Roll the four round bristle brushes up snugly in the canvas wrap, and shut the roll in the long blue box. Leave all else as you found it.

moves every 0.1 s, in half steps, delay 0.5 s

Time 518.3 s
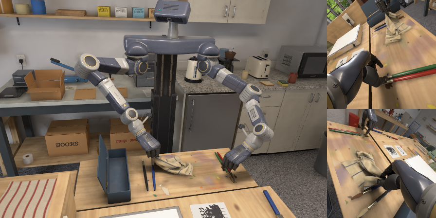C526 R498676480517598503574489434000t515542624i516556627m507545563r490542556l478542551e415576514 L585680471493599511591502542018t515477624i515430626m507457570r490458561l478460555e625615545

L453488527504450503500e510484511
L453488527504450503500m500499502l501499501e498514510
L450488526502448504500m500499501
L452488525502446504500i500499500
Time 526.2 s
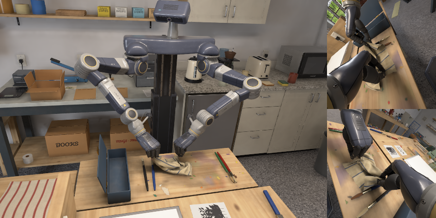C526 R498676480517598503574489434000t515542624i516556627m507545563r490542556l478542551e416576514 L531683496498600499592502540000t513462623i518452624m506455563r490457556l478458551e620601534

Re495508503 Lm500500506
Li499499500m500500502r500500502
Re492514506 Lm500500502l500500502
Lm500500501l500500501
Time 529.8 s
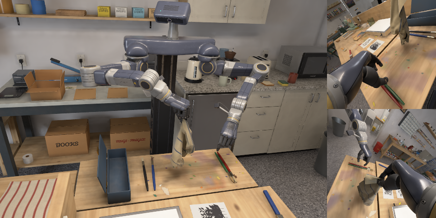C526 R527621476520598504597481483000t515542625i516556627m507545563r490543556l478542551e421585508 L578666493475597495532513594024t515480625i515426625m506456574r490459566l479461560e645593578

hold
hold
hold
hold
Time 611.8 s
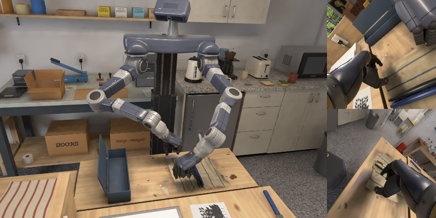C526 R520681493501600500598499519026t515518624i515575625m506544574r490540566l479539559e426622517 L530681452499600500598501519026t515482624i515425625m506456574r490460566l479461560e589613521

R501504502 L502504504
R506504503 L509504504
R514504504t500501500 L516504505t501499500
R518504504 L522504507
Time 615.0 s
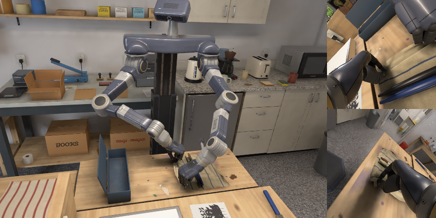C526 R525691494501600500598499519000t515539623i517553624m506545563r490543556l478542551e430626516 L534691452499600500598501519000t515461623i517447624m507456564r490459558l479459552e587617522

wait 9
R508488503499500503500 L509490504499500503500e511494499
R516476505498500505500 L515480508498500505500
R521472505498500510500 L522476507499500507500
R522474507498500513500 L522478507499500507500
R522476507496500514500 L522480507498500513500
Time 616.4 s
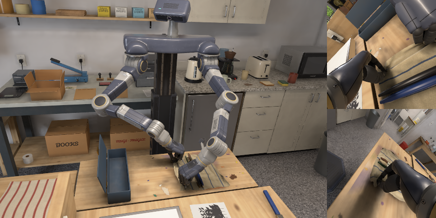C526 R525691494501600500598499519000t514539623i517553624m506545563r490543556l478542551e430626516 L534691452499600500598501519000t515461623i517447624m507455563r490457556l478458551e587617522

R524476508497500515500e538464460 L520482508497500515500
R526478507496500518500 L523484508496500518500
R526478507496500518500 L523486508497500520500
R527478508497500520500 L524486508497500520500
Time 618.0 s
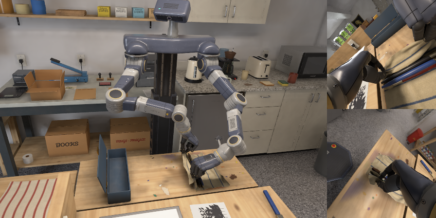C526 R537678496473596495594528518000t514539623i517553624m506545563r490543556l478542551e450610499 L544681454473596495594528518000t515461623i517447624m507455563r490457556l478458551e602622530

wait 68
R508500503500500504500 L507498505497500504500
R516500505498500510500 L513496507497500508500
R522500507497500511500 L514496506498500510500
R522502507497500511500 L516496505498500510500
R519502506497500508500 L514498506498500510500
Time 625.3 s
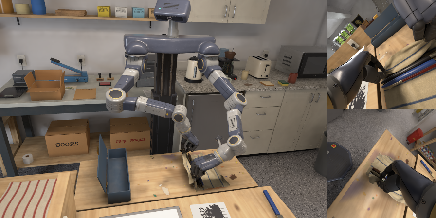C526 R536678496473596495594527518000t514539623i517553624m506545563r490543556l478542551e450610499 L544681454473596495594528518000t515461623i517447624m507455563r490457556l478458551e602622530

R516504505497500508500 L512500505498500510500
R516506505499500507500 L510500506499500507500
R514506506498500505500 L510500506498500505500
R513506507498500505500 L510504506498500505500
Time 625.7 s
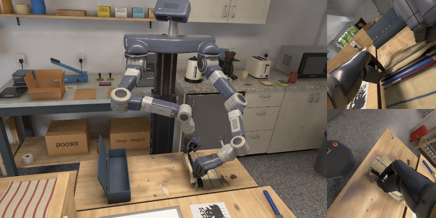C526 R540678496467594494592534518000t514539623i517553624m506545563r490543556l478542551e456609497 L547681455467594494593533518000t515461623i517447624m507455563r490457556l478458551e603623532

R512508505498500505500 L507504505498500505500
R514508504498500505500 L506502503500500504500
R512508505 L507502505500500504500
R506504503 L505500504
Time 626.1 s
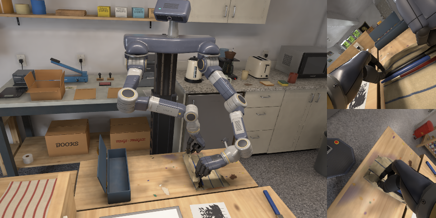C526 R544679497461592493590539517000t514539623i517553624m506545563r490543556l478542551e464608496 L549681455461592493590539517000t515461623i517447624m507455563r490457556l478458551e603624533

R501500502500500500500
hold
hold
hold
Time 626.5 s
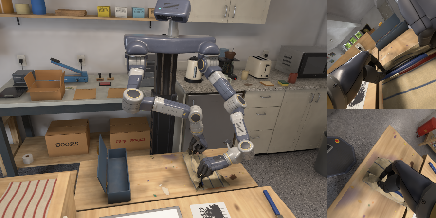C526 R547681498457590492588543517000t514539623i517553624m506545563r490543556l478542551e470608496 L551682455457590492588544517000t515461623i517447624m507455563r490457556l478458551e602626534

hold
L497498504
R496500502
L497498504
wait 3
R504498503e508492498 L502498504
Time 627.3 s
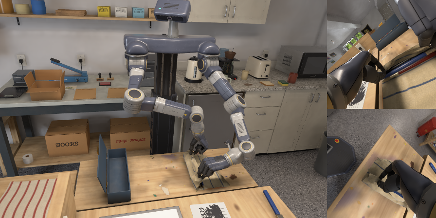C526 R547682498457590492588543517000t514539623i517553624m506545563r490543556l478542551e470609496 L552682456457590492588544517000t515461623i517447624m507455563r490457556l478458551e603626534

R506498503 L505498504
R506500503 L507498505
R506500503 L507498505
R504500503t501506498i500495498m500500502r500499502l500499501 Lt501494499i501504499m500500502r500501502l500501501
Rt501499500i499503500m500499506r500499504l501499503 Lt500502500i499497500m500501503r500501504l500501503
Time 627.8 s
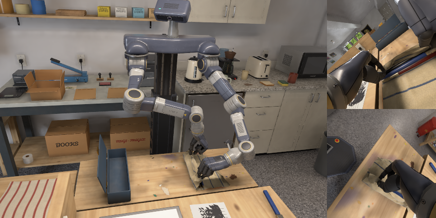C526 R547682498457590492588543517000t514539623i517553624m506545563r490543556l478542551e470609496 L551682456457590492588544517000t515461623i517447624m507455563r490457556l478458551e603626534

R496498502t501494501i499508501m500497508r500498508l501497506 L496496502t500506501i499493501m500501509r500503507l501502507
R494496501t501493501i499509501m500499508l501498507 L494494501t500507501i499492501m500501506r500502508
R494494501t501491501i499510501 L494492501t500509501i499491501
R494494501t500495500i499505500m500501503r500500502 L495494503t500505500m499500502r500500502l500500502
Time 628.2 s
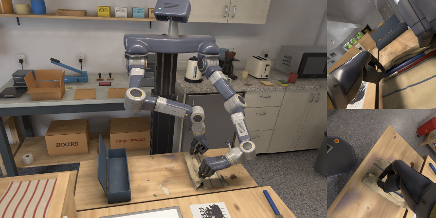C526 R549682498457590492588544517000t514539623i517553624m506545563r490543556l478542551e472608496 L553682456457590492588544517000t515461623i517447624m507455563r490457556l478458551e603626534

R494494501t500494500i499506500m500500502r500500502l500500501 L495494503t500507500i499494500m499500502r500500501l500500502
R494494501t500497500i500503500l500500501 L495494503t500503500i500497500
R496494500t500494500i500506500 L494494501t500506500i500494500m500500502
R496496500 L494494501e498490492
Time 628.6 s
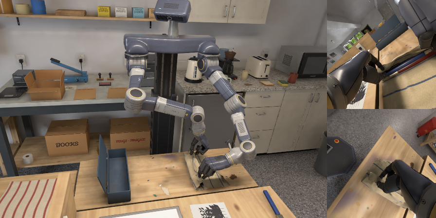C526 R548682498457590492588544517001t515535624i516559625m506543570r490541563l479539557e472608496 L553682456457590492588544517001t515465624i516441625m507456570r490460563l479461557e603626534

Le499492494
R497498504
Lt500501500
hold
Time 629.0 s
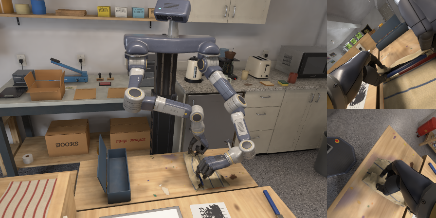C526 R547681498457590492588543517012t515527624i515566625m506544574r490540566l479539559e470607496 L552681456457590492588544517012t515472624i515434625m506456573r490460566l479461560e603626534

hold
hold
R498490501502500495500 L490494503501500486500
R501480502502500487500 L482490500505500470500
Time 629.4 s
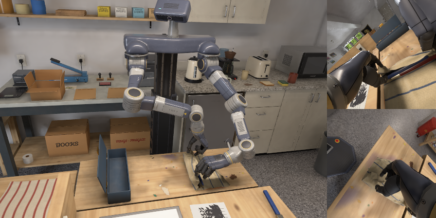C526 R547680498457590492588543517018t515524624i515570625m506544574r490541566l479539560e470607495 L551680455457590492588544517018t515476624i516430625m506456574r490460566l479461560e604625534

R504478503502500483500 L481490499506500465500
R505482504502500483500 L481492499507500467500
R509488504502500483500 L484498499507500467500
R514492504503500485500 L489502501506500468500e487460471
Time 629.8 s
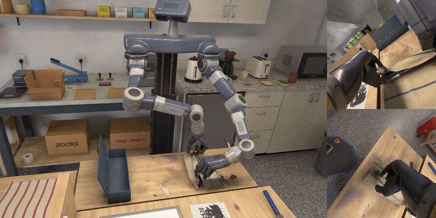C526 R547679498459591492589542517018t515524624i515570625m506544574r490541566l479539560e469607495 L551680455461592492590540517019t515477624i516430625m506456574r490460566l479461560e604624534

R515494503504500486500 L502502504504500473500
R516494505503500485500 L514500504502500483500
R522496507502500483500 L520500508503500492500
R528498510502500483500t500501500 L525500509501500497500
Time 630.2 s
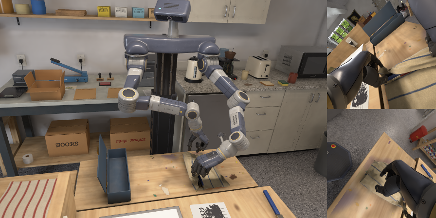C526 R549676498470595494594530518018t515524624i515570625m506544574r490541566l479539560e463609496 L548680455486599498597515519019t515477624i516430625m506456574r490460566l479461560e604617529

R538500512504500482500e507516505 L529498507
R548500513503500480500 L530500509
R553502515503500480500t500505499i500496499m500500499r500500499l500500499 L532498510
R551504516502500483500t500499500i500501500m499500500r500499500l501500500 L537496510t500499500
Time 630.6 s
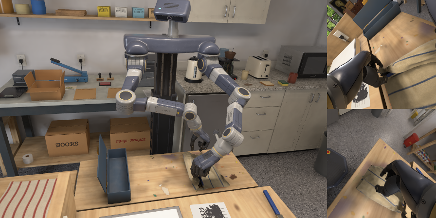C526 R553675499482598496596519519018t515523624i515570625m506544574r490541566l479539560e461612498 L551680456500600500598500519019t515477624i516430625m506456574r490460566l479461560e604612527

R531502511502500490500t500503500i500497500r500500499l500500499 L549492512t500499500
R510500506t501506499i501494499m500500497r500500498l500500498 L562490515e527492517
Rt501510498i501490498r500500497l500500497 L567486516t500495499i500504499m500500499l500500499e530488518
Rt499497501i499502501m500500501r500500501l500500501 L569484516t500500501i499501500m500501500l500501500
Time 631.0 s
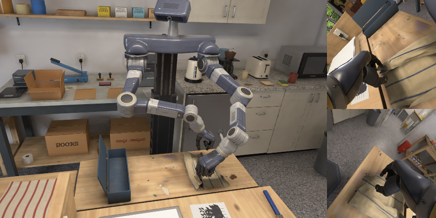C526 R562675501494600499598506519017t515524624i515570625m506544574r490541566l479539560e463615498 L557680457500600500598500519019t515477624i516430625m506456574r490460566l479461560e607613529

Rt499493501i499506501m500500502 L569484516t500497500i500503500l500500499
Rr500500502l500500502 L565486516t500502501i499499501m500500501l501500500
Rm500500501r500500501 L540490511t500501500
Lt500502500i500499500
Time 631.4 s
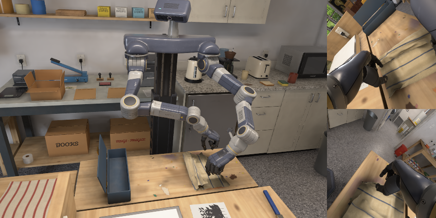C526 R568676503500600500598500519010t516529623i516565625m506543572r490540564l478539558e466618500 L569679459500600500598500519018t515476624i516430625m506456574r490460566l479461560e613612533

hold
hold
hold
hold
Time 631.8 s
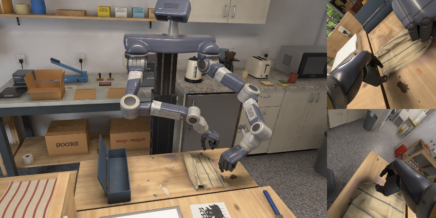C526 R568676503500600500598500519017t515524624i515569625m506543573r490540566l478539559e466618500 L584676462500600500598500519016t515475625i515431626m506457574r490460566l479461559e620611538

R499522498 L491520505
R503544496 L483542507
R503550496e509520509 L480548506e483518493
R501544497e508514507 L486544503
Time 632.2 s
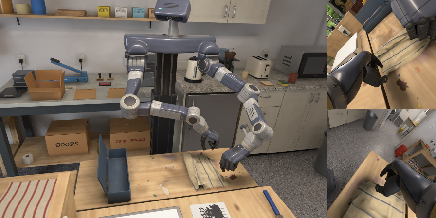C526 R568676503500600500598500519017t515524624i515569625m506543574r490540566l478539559e466618500 L583676462500600500598500519017t515476625i515431625m506456574r490460566l479461559e620611538

R500536500 L491538505
R499530503 L496530505
R496516502 L499516503
R496504502
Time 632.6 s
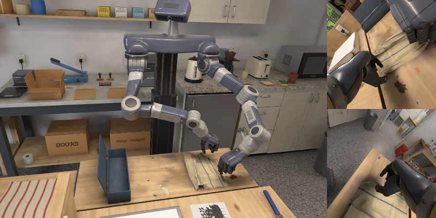C526 R569682502500600500598500519017t515524624i515569625m506543574r490540566l478539559e467621501 L581682462500600500598500519017t515476625i515431625m506456574r490460566l479461559e618614538

hold
Rt500503500i499497500 Lt500495500i499503500
Rt500504500i500496500 Lt500494500i499504500
Li500504500
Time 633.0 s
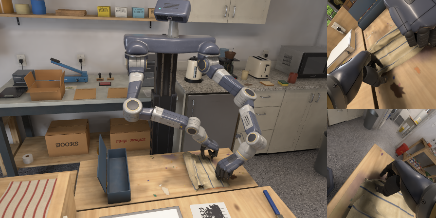C526 R569690502500600500598500519017t515524624i515569625m506543574r490540566l478539559e468624503 L580690463500600500598500519017t515476625i515431625m506456574r490460566l479461559e616617537

Rt500504500i500496500 Lt500495500i500505500
Ri500496500 Lt500496500i501505500
Rt500503500i500496500 Lt500495500i500505500
Rt500503500i500496500 Lt500495500i501505500
Rt500503500i500496500 Lt500495500i500505500
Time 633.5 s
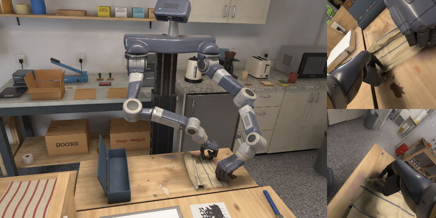C526 R569690501500600500598500519014t515526624i515567625m506543574r490540566l478539559e468624503 L580690463500600500598500519013t515472625i515433625m506456574r490460566l479461559e615617537

Rt500503500i500496500 Lt500495500i501505500
Rt500503500i501495500 Lt500495500i501505500
Rt500504500i501495500 Lt500495500i501505500
Ri501495500 Lt500495500i500505500
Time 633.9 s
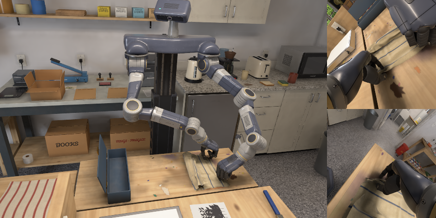C526 R569690501500600500598500519007t515530624i515562625m506543574r490540566l478539559e468624503 L580690463500600500598500519004t515466625i515439625m506456574r490460566l479461559e615617537

Rt500504500i501495500 Lt500494500i500506499
Rt500504500i500495500 Lt500494499i501507498
R499500503i500495499 Lt500495499i501505499
Rt500504500i501494499 Lt501492497i502510497m500500499r500500499l500500499
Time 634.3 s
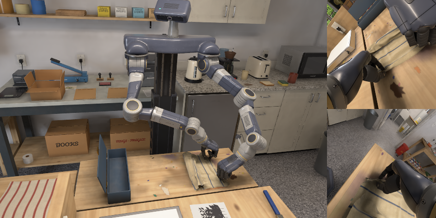C526 R569690501500600500598500519002t515533624i516558625m506543574r490540566l478539559e468624503 L580690463500600500598500519000t515461625i516444626m506456574r490460566l479461559e615617537

Rt500506500 Lt501487495i502514495m500500497r500500497l500500497
Lt501485494i502516494
Rt500505499i500497499 Lm500500497r500500497
Rt501510496i501492497m500500499r500500499l501500499 Lm500500497r500500497l501500498
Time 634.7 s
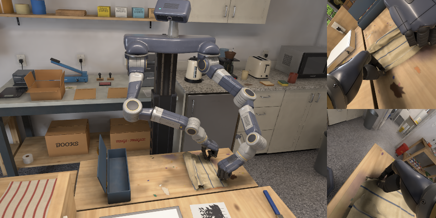C526 R569690501500600500598500519000t515537624i517553626m506543574r490540566l478539559e468624503 L580690463500600500598500519000t515459626i516446626m506456574r490460566l479461559e615617537

Rt501514495i502487495m500500497r500500497l501500497 Lm500500497l501499498
Rt501517494i502486494 Lm500500497r500500497l500499498
Ri502487495m500500497r500500497 Lm500500497r500500497l500500498
Ri502487495m500500497r500500497l501500498 Lm500500497l500500498
